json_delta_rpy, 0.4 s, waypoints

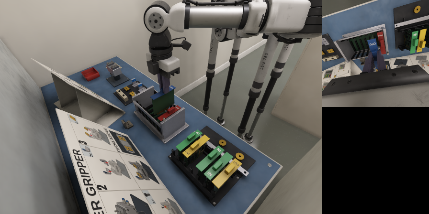R 679 58 202, 4 0 -100, 2 100 0, 11. Base. Camera 940 423 535, -39 -62 -68, -77 62 -12

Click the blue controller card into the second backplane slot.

{"arm": {"position": {"x": -0.8, "y": -0.7, "z": -7.4}, "rotation": {"roll": 0.2, "pitch": -0.4, "yaw": -0.1}, "grip": 0.00}, "base": {"forward": -0.3, "left": -0.1, "turn_left": 0.0}}
